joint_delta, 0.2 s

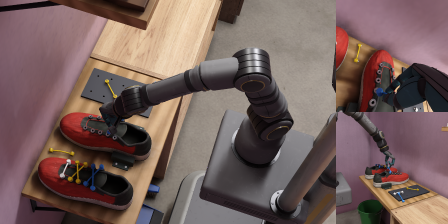R joints -36 18 -18 112 -24 35 66, 476 103 121, -17 9 -98, 86 -47 -19, 0, tips 12 32 104, 13 47 106, 6 37 62. Torso joints 458. Base. Camera 217 901 1515, 7 -54 -84, -95 -30 11

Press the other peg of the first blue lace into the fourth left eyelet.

R526509517501505454428500t501499500i500500499m500500500 B500500500
